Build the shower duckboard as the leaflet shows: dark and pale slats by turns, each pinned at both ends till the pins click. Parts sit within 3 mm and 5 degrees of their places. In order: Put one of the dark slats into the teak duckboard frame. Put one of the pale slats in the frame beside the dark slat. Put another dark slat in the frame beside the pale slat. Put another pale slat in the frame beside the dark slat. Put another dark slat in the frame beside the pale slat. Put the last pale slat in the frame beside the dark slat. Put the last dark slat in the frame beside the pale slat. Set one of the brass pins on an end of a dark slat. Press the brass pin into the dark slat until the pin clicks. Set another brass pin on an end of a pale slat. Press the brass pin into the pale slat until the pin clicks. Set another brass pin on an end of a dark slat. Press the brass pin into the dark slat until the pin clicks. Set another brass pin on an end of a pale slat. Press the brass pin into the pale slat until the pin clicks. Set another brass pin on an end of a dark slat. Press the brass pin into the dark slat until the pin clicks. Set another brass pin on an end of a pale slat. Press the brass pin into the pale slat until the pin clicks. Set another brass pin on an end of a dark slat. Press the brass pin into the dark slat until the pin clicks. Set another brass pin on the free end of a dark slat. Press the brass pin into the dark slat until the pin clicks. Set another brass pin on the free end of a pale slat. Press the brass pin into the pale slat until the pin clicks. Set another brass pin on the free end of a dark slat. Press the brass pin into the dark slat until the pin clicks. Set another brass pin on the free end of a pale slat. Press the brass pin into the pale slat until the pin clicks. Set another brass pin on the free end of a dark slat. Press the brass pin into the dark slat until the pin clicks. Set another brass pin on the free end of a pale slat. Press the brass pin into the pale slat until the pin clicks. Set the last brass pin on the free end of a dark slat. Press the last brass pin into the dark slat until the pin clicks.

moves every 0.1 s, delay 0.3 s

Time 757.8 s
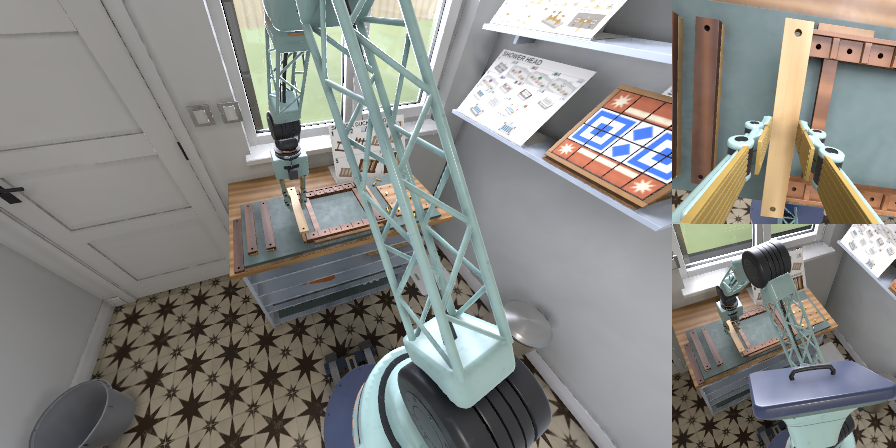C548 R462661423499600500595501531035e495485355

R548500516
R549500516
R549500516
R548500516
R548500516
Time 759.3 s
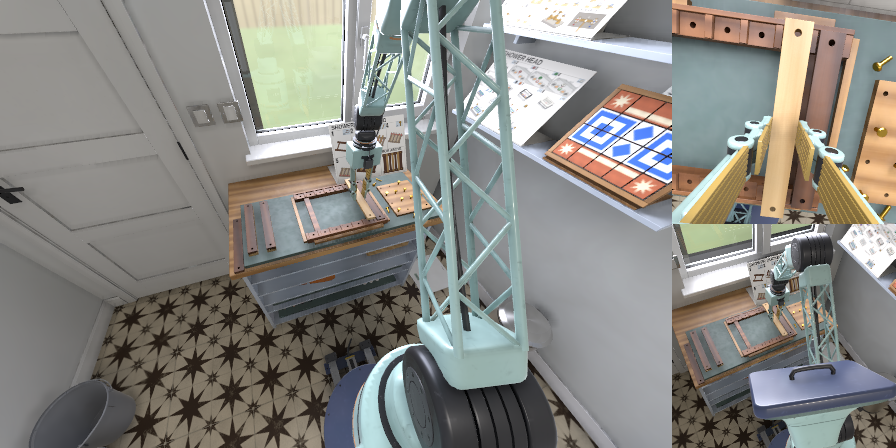C548 R528666444499600500595501531035e535489371

R500509500496500499500
R500511501
R500507501
R499505501
R499505501502500500500
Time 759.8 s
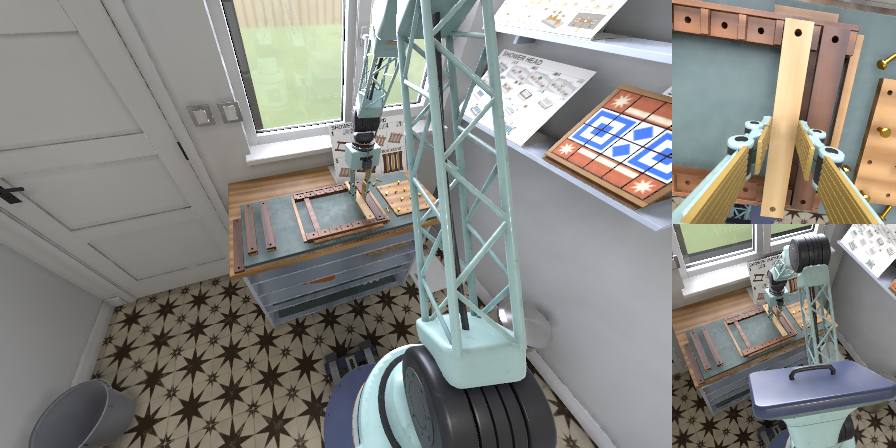C548 R528668444501600496595500531035e534491373

R500505500503500501500
R501504499
R501502499501500501500
R500501500
R499501500500500500500
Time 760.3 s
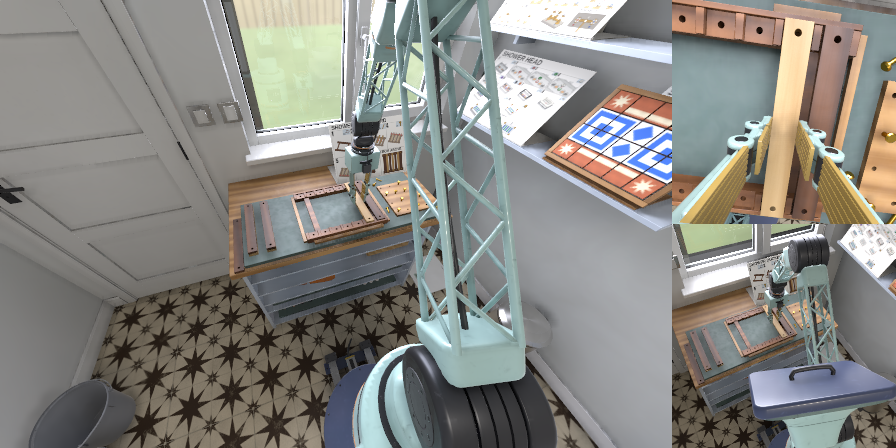C548 R527671444500600500595500531035e534492375

hold
R500501500500500500510
R500501500500500500504
hold
hold
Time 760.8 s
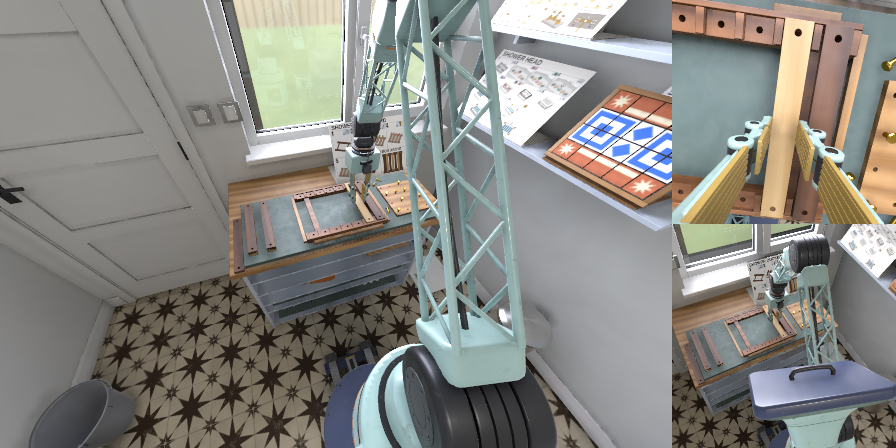C548 R527672444500600500595500531035e535492374

hold
hold
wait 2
R499485500
R495471498
R483466493
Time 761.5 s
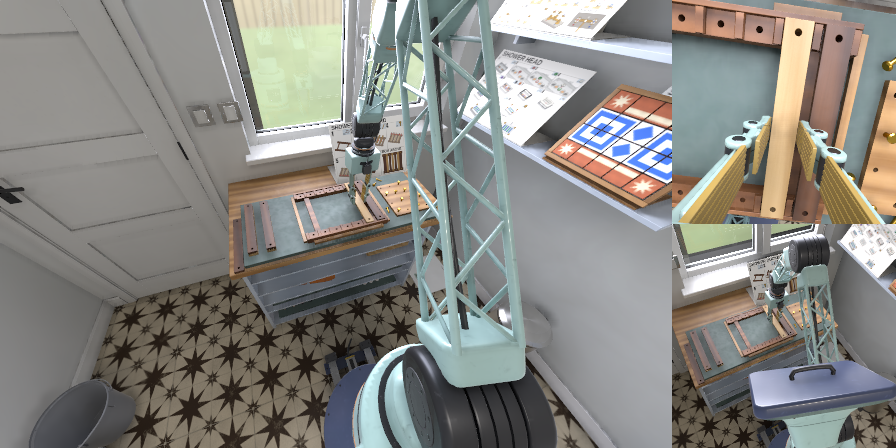C548 R527672444500600500595500531039e535492374

R469472488500500500517
R458482484
R453491482
R451498482
R451499481
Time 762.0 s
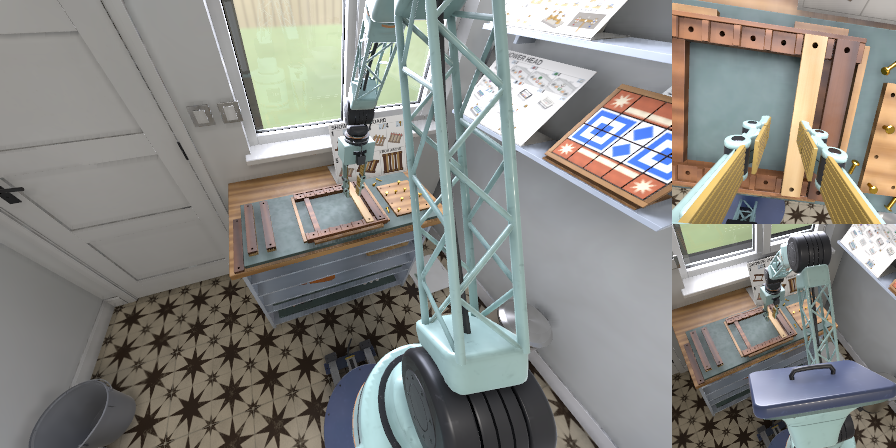C548 R518658441500600501595500531046e531484366

R451499481
R451499481
R451498481
R451498482
R451498482
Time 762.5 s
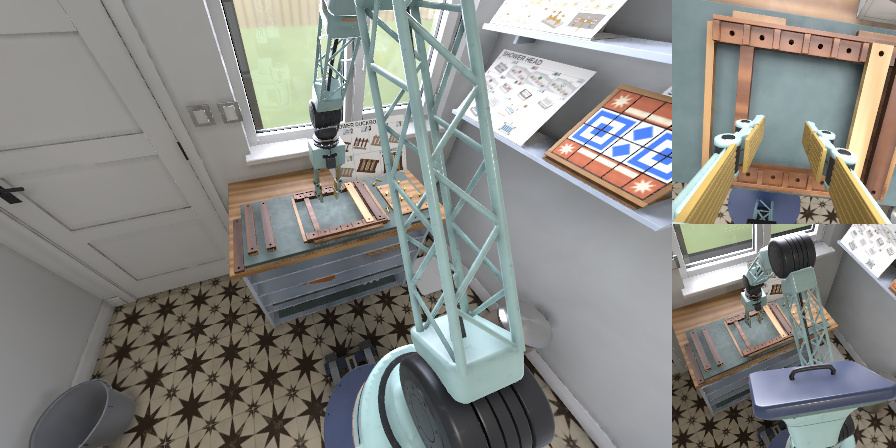C548 R491656430501600501595499531056e515481359

R451498481
R452498481
R451499482
R451499482
R452499482
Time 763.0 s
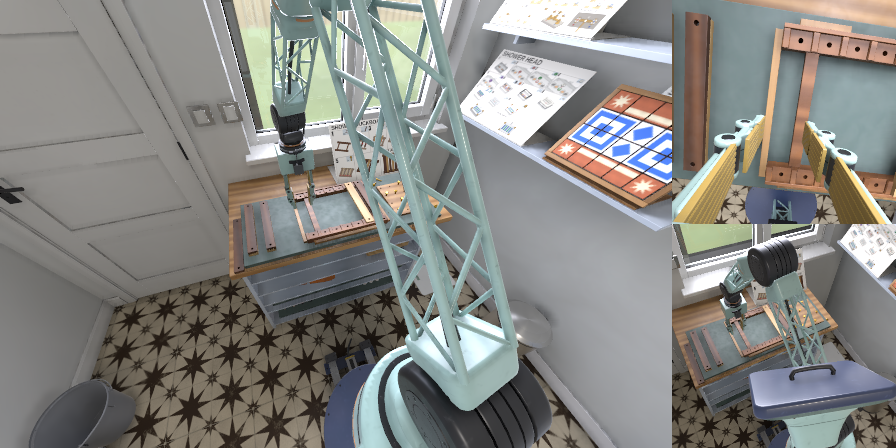C548 R463655420501600501595499531056e499480352

R454498483
R458498484
R465499486
R474499490
R487500495
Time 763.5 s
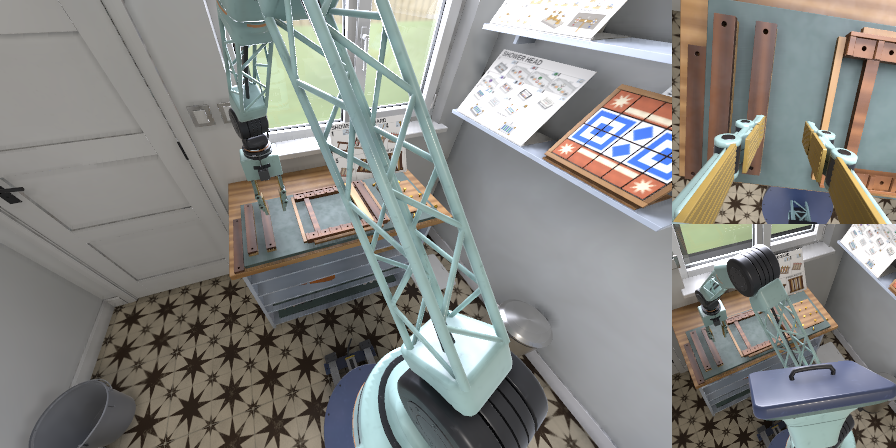C548 R437654410501600501595499531056e484482345

hold
R500500501
hold
R500502501
R499512505
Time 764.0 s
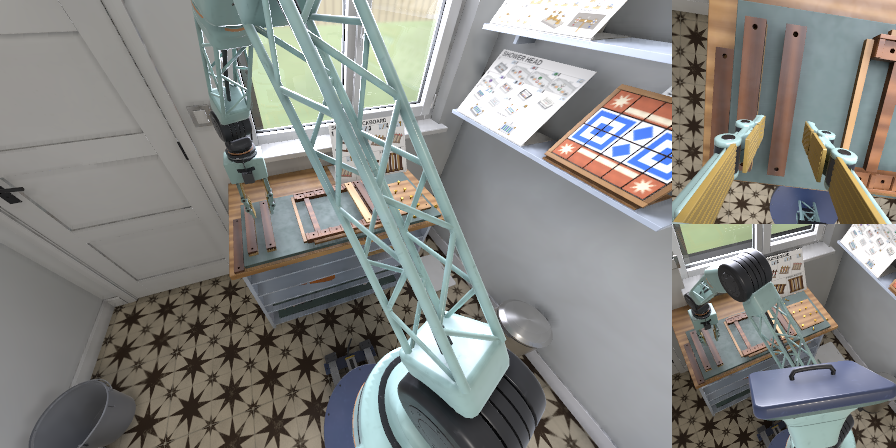C548 R428654406501600501595499531056e477483342

R497524510
R496532511
R496533509
R498528505
R500520502
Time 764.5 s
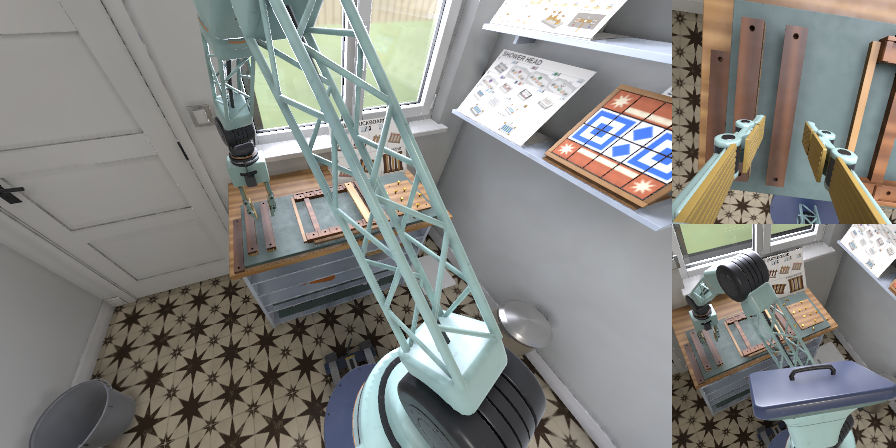C548 R427661409500600500595500531056e476487346

R500512500
R500508500
hold
hold
hold
